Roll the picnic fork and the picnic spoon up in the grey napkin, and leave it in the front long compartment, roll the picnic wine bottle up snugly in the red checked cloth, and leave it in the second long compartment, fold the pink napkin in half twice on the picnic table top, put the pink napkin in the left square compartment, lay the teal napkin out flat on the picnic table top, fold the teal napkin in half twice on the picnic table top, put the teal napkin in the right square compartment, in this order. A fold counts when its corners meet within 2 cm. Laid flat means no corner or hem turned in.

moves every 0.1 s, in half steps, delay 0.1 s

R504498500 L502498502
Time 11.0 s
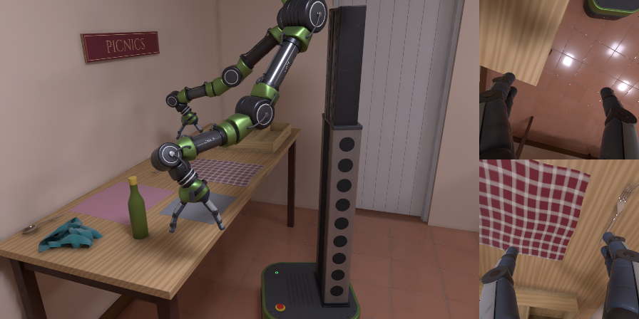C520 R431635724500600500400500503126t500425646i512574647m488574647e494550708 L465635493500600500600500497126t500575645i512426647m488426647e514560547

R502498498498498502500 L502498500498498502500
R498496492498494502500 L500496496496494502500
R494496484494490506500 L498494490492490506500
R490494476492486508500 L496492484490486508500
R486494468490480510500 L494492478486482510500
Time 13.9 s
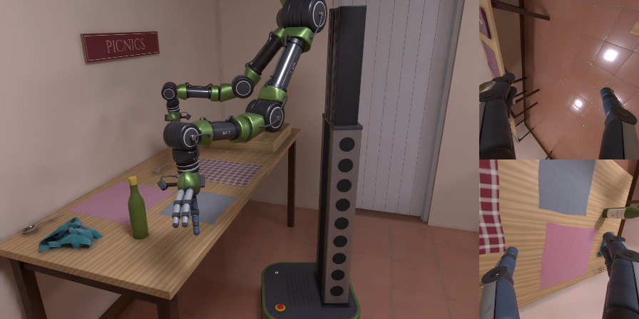C520 R420618664501586450493450414126t500425646i512574647m488574647e505561687 L466613456504577437506563577126t500575645i512426647m488426647e522563542

R517478456498454512500 L520476492496452520500
R520478460500454512500 L520476494498452520500
R522478462500454514500 L520478496500454520500
R524480464500452514500 L520480498500454518500
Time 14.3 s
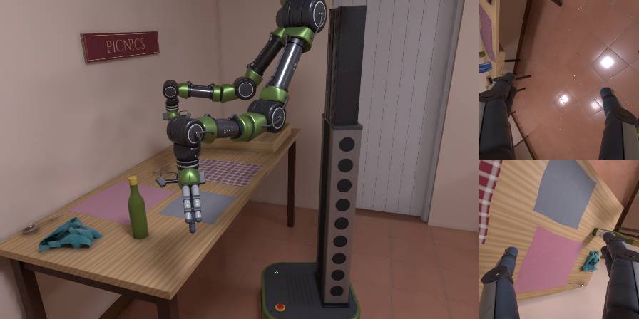C520 R422615656508587451520450416126t500425646i512574647m488574647e507562684 L469609455513577438477564574126t500575645i512426647m488426647e523563542

R524480466500452514500 L520480498502454518500
R522478468502454512500 L520480502502454520500
R522478468504454512500 L518480504504454520500
R524478470504454514500 L516480508504454520500
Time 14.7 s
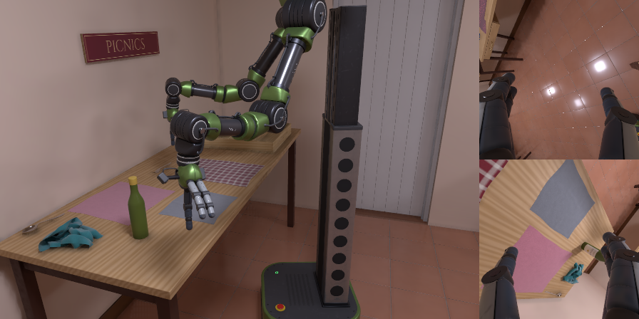C520 R426611650515588455546453424126t500425646i512574647m488574647e510564681 L473607454520580443452559565126t500575645i512426647m488426647e525563541

R524478470504454514500 L516480510506454520500
R522480472506454514500 L516482512506454520500
R520480474506454514500 L514482512508456522500
R520480474506454514500 L512484512508456522500
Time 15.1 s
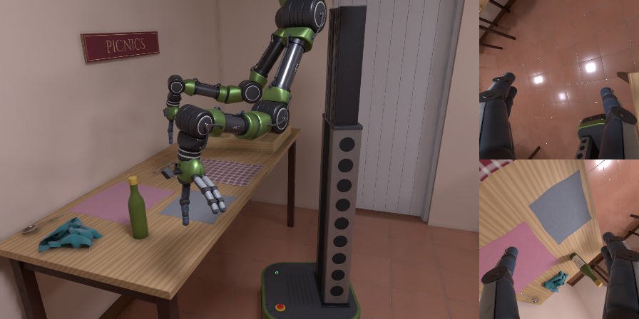C520 R429608645519591462568460438126t500425646i512574647m488574647e513565679 L475604456525584452430550551126t500575645i512426647m488426647e526564541

R520478476508456516500 L508482514510456522500
R520478478508456516500 L506482516512456520500
R520478480510456516500 L504480518512456522500
R520478482510456516500 L502480518514458522500
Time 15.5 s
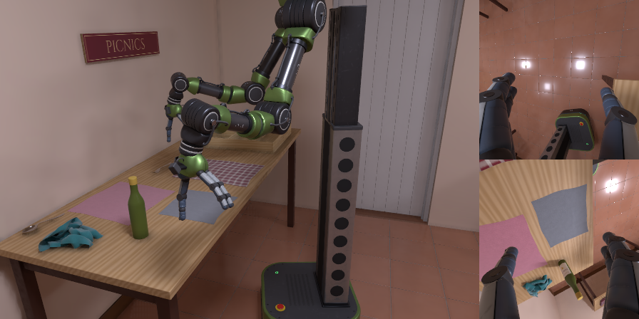C520 R432605641519594472585469456126t500425646i512574647m488574647e516567677 L476602458525590464414538534126t500575645i512426647m488426647e527564540

R518476482510456516500 L502480518514458522500
R516476484510458518500 L500480520516460522500
R516476484512458518500 L498478520516458522500
R516474486512458518500 L496476520516460524500
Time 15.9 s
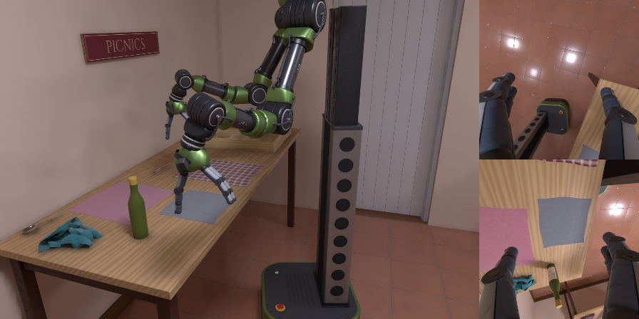C520 R435601638516597482595480478126t500425646i512574647m488574647e520568676 L476599461520595478404524514126t500575645i512426647m488426647e529564540

R516474486514458518500 L494476520518460524500
R514474488512462518500 L492476520518464522500
R512474488512466516500 L492476520516466520500
R510478490510470514500 L492478516514472518500
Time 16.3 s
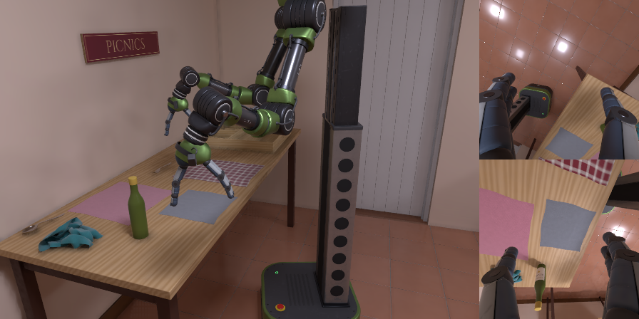C520 R437597635509599493600491500126t500425646i512574647m488574647e523570675 L474595464511599492401511494126t500575645i512426647m488426647e530565540

R506480492510474512500 L494480514514476516500
R506484494508480510500 L494484512512482512500
R504486496506484508500 L494486510508486510500
R504490498502490506500 L496488508506490506500
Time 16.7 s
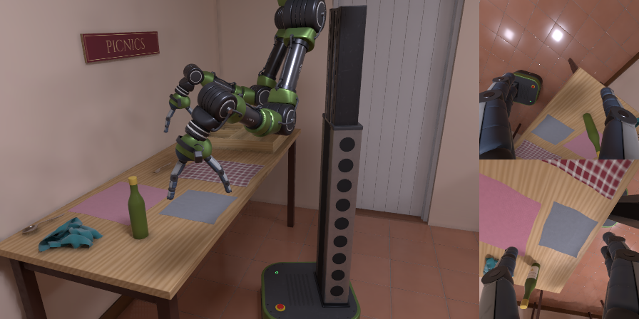C520 R437594634503600500599497514126t500425646i512574647m488574647e525570674 L472592467504600500402504481126t500575645i512426647m488426647e531565539

L500492506
R502498502500498502500
R502498502
hold
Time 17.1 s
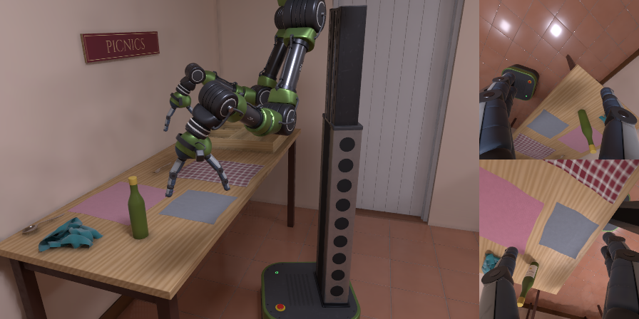C520 R437593633501600501599499517126t500425646i512574647m488574647e525571674 L472592467502600503403502477126t500575645i512426647m488426647e531565539

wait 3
R504498504 L504496504
hold
R504498504 L504496504
L504496504
hold
hold
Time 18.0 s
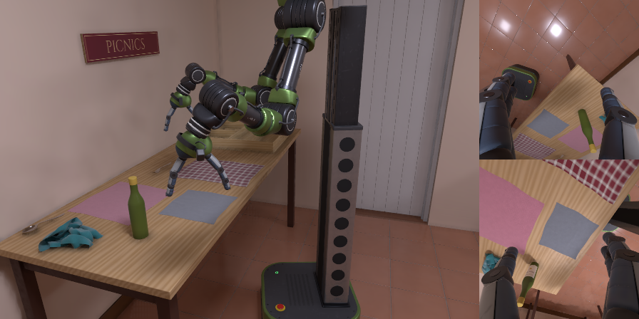C520 R437593634501600501599499517126t500425646i512574647m488574647e525571674 L472591467502600502403502477126t500575645i512426647m488426647e531565539

hold
B502501496
B508503487
B517506475
B525508463
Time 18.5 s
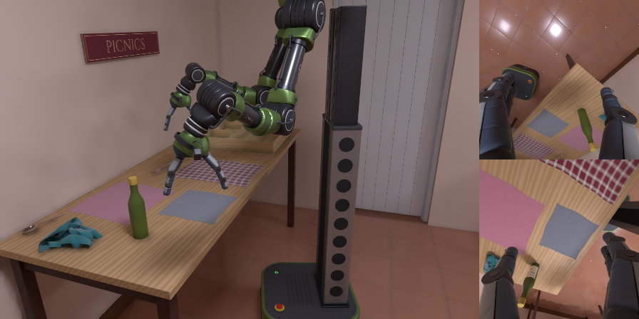C520 R436593637500600501599500514126t500425646i512574647m488574647e523571675 L467591470501600502402502480126t500575645i512426647m488426647e524565540

B533510452
B539512442
B544514435
B547514429
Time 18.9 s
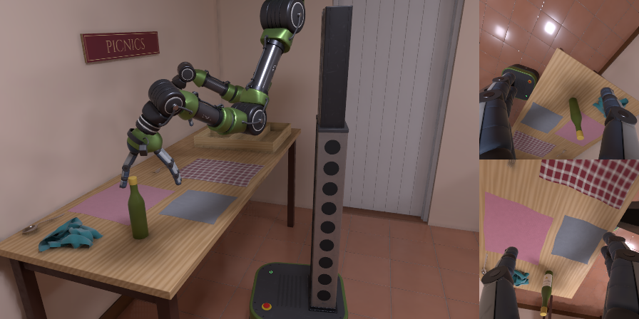C520 R421593655501600501600499499126t500425646i512574647m488574647e513571680 L425591486502600502400502496126t500575645i512426647m488426647e491565547

B550514425
B551515424
B550515425
R504498502 B548514428
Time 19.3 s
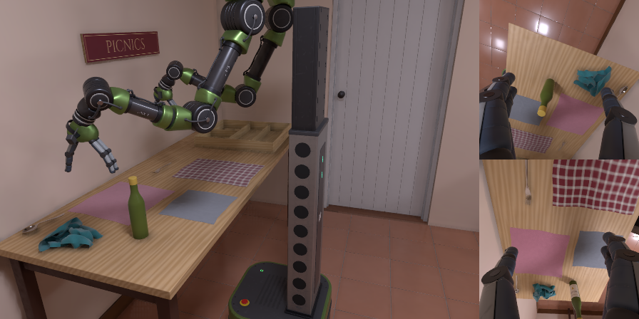C520 R407593686501600500597499476126t500425646i512574647m488574647e502571690 L372591520503600502402502518126t500575645i512426647m488426647e451565565

B544513434
B539512442
L508496500500500502500 B533510451
B526508461
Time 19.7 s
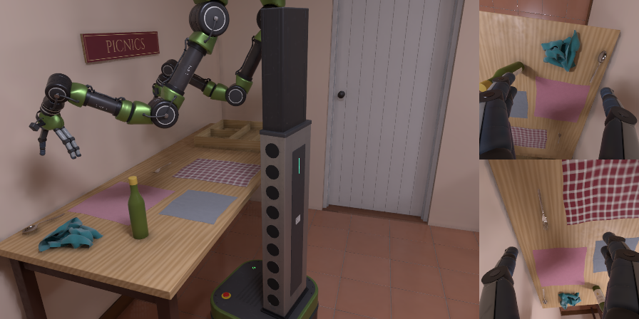C520 R400593714501600500591499458126t500425646i512574647m488574647e496571699 L334592558503600501407503537126t500575645i512426647m488426647e422565585

L508496498 B517506472
B509503485
hold
hold
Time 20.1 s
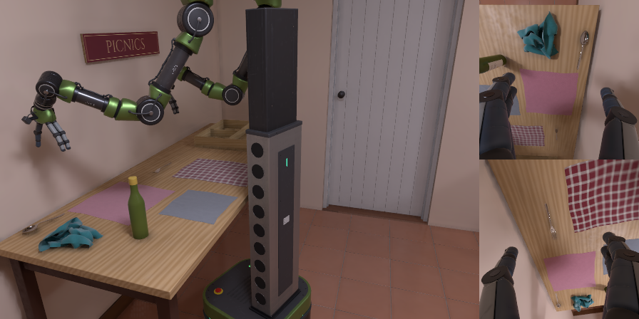C520 R400593725501600500588499452126t500425646i512574647m488574647e494571702 L323591574503600501410502543126t500575645i512426647m488426647e415565593

hold
hold
hold
R500502504 L500500504
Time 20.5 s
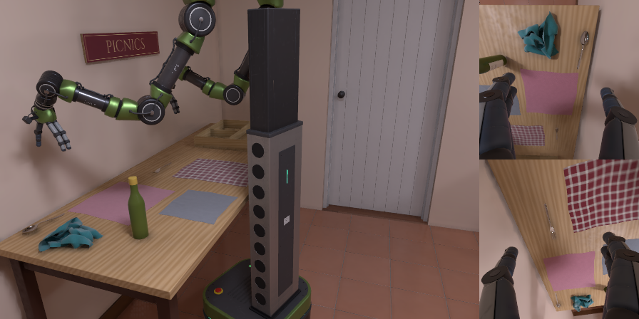C520 R400593724501600500588499452126t500425646i512574647m488574647e494571702 L324591573502600501410502543126t500575645i512426647m488426647e415565592

R502506502 L502504502
R506514498e498514500 L506512498e498514500
R506526498e498528500 L506524498e498528500
R506540498e496542500 L506540498e498542500
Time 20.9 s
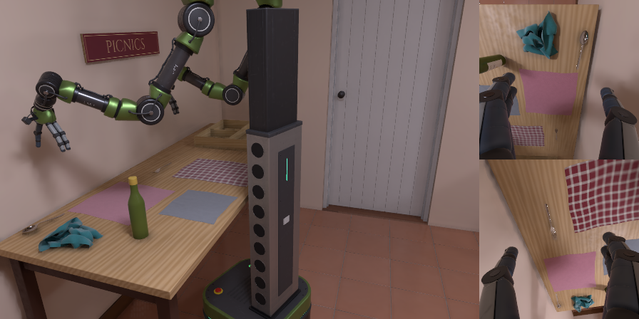C520 R400595725501600500588499452126t500425646i512574647m488574647e494573702 L323593573502600501410502543126t500575645i512426647m488426647e415567592

R502552500e498548500 L504552500e498550500
R502560502e500552500 L502560502e500554500
R502562502e500554500 L502562502e500554502
R504558500e500554500 L502556502e500554500
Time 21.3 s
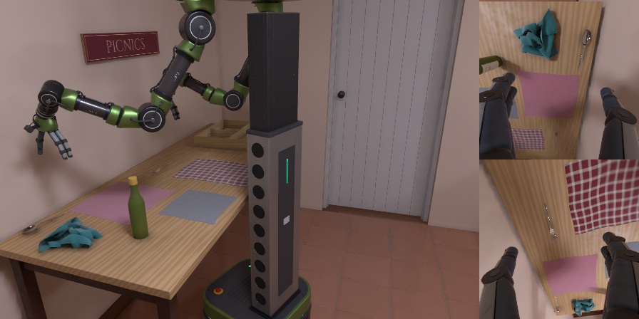C520 R400604725501600500588499452126t500425646i512574647m488574647e494581701 L324602573502600501410502543126t500575645i512426647m488426647e415576592

R504554500e498554500 L504552500e498554500
R504552500e498554500 L504552500e498554500
R504550500e496554500 L504550500e498554500
R504552500e496554500 L504550500e498554500
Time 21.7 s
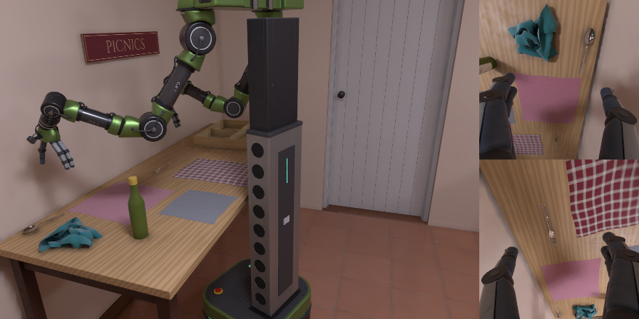C520 R400613725501600500588499452126t500425646i512574647m488574647e494590701 L324611573502600501410502543126t500575645i512426647m488426647e415585593

R502554500e498554500 L502552500e498554500
R502554500e498554500 L502552500e498554500
R504554500e498554500 L502552500e498554500
R504552500e498554500 L504552500e498554500
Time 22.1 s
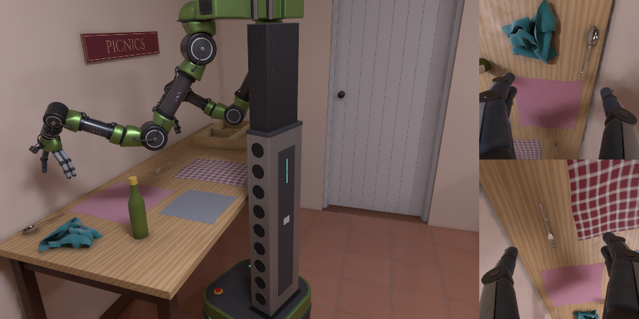C520 R400622725501600500588499452126t500425646i512574647m488574647e494600701 L323621573502600501410502543126t500575645i512426647m488426647e415594593

R504552500e498554500 L504550500e498554500
R504552500e496554500 L504552500e498554500
R502554500e498554500 L504554500e498554500
R502554500e498554500 L502554500e498554500
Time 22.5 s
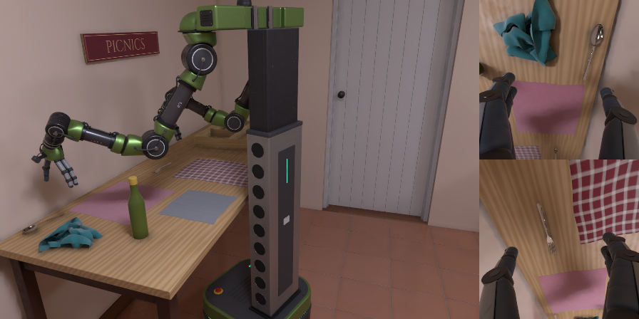C520 R400631725501600500588499452126t500425646i512574647m488574647e494609701 L324630573502600501410502543126t500575645i512426647m488426647e415603592

R502554500e498554500 L502554500e498554500
R504550500e496554500 L502548500e496552500
R504540500e494552502 L504538500e494552498
R504528500e494538502 L504526500e496538498
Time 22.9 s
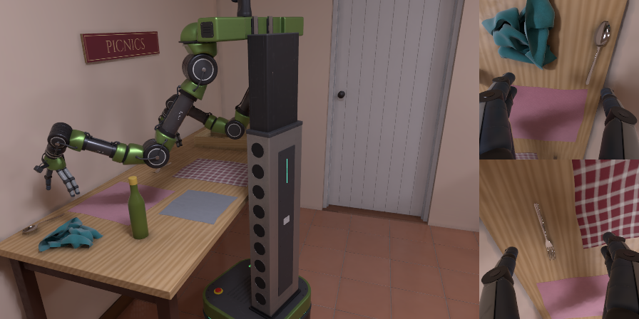C520 R400640724501600500588499452126t500425646i512574647m488574647e494618701 L323639573502600501410502543126t500575645i512426647m488426647e415612592

hold
hold
hold
hold
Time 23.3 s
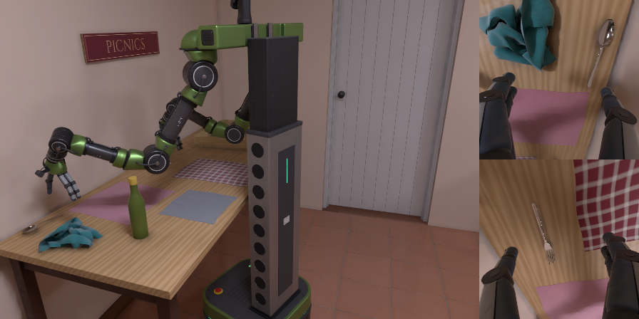C520 R400643724501600500588499452126t500425646i512574647m488574647e494621702 L324641573502600501410502543126t500575645i512426647m488426647e415615592

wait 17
R502500502t500501500i500499500m500499500 L502498502t500499500i500501500m500501500
R498502502t500509500i500491500m500491500 L496500502t500491500i500509500m500509500
R494504504500498500500t500512500i500488500m500488500 L488502502t500488500i500512500m500512500
R488510504500496500500t500511500i500489500m500489500 L478506502t500489500i500511500m500511500
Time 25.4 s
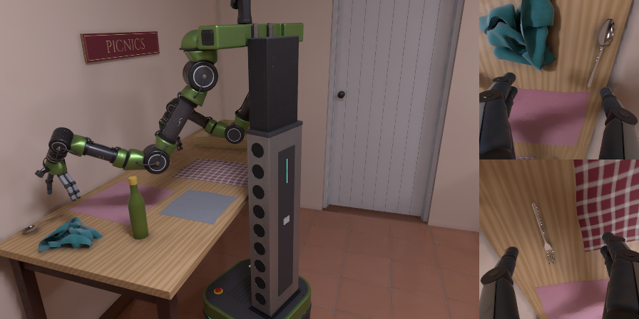C520 R400643725501600500588499452121t500430646i512568647m488568647e494620702 L323642573502600501410502543122t500570646i512431647m488431647e414614592

R484514506t500510499i500490499m500490499 L470510504500502502500t500489500i500511500m500511500
R480518508500494502500t500511500i500489500m500489500 L462514504t500489500i500511500m500511500
R478522508500494502500t500511500i500489500m500489500 L458518504t500489500i500511500m500511500
R480524508500494502500t500512500i500488500m500488500 L458520506498502502500t500489500i500511500m500511500
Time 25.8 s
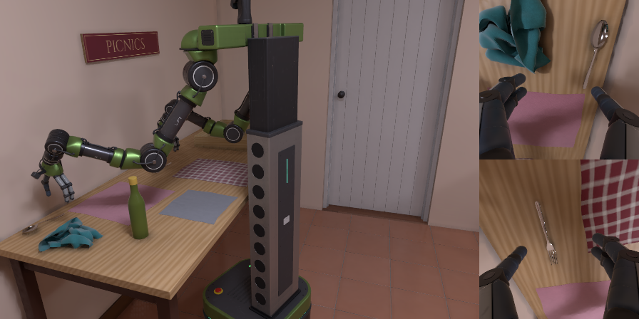C520 R397646726501600500589499454094t500444646i512555647m488555647e492619702 L318644574502600501410502544094t500556646i512445647m488445647e410612592

R480526506500494500500t500511498i500489497m500489497 L460520508t500489498i500511497m500511497
R482526506500494500500t500511493i500489492m500489492 L462522508498504504500t500489494i500511493m500511493
R482526504500494502500t500512487i500488486m500488486 L462524506t500488488i500512487m500512487
R486528504500494502500t500512486i500488487m500488487 L464528506t500488485i500512486m500512486
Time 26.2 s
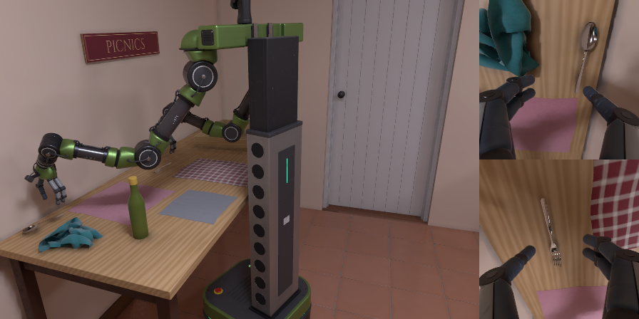C520 R393651727501600500590499457065t500458642i512540642m488540642e490618703 L310648575501600500411501545066t500542642i512459643m488459643e406609592

R488530504500494502500t500511490i500489491m500489491 L466528506500502504500t500489489i500511490m500511490
R490530504t500511495i500489496m500489496 L470530508t500489494i500511495m500511495
R490532504t500510498i500491499m500491499 L472530508t500490498i500510499m500510499
R492532504500498500500t500502498i500496499m500496499 L474534508t500495498i500503499m500503499
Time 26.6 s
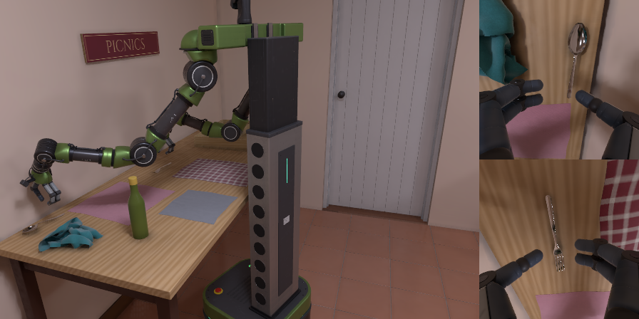C520 R390656728500600500592500460037t500472630i512526631m488526631e489618703 L304653576500600500411500546038t500529630i512473631m488473631e402605592

R492532504t500507496i500492497m500492497 L478536506t500497500i500502500m500502500
R494534504500498502500t500502499i500498499m500498499 L478538506t500496499i500503499m500503499
R494534504500498502500t500508497i500495498m500495498 L480540504t500491496i500507497m500507497
R498534502t500500502i500501501m500501501 L480540504t500498500i500501500m500501500
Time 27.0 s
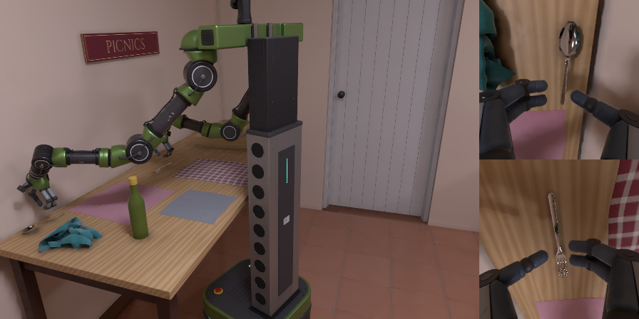C520 R389662728500600500592500461025t500478627i512520629m488520629e489618704 L300660577500600500411500546028t500523629i512478630m488478630e399602592

R498530500500498500500t500501500i500498500m500498500 L484538504t500494498i500504499m500504499
R500524500t500498503i500502502m500502502 L488532504t500504503i500498502m500498502
R500518500 L494522504t500503502
L498512502
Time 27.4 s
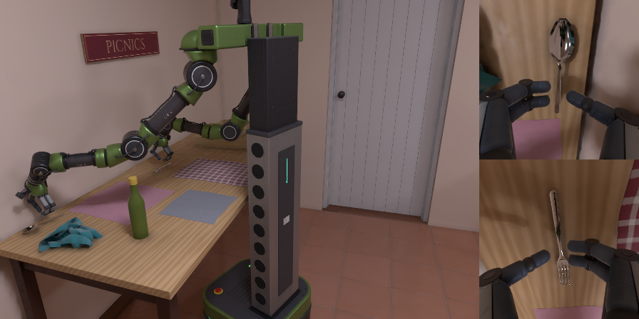C520 R388667728500600500592500462024t500479629i512520630m488520630e489618704 L297666578500600500411500546022t500519628i512480630m488480630e395599592

hold
hold
hold
hold
R502504500 L504504500
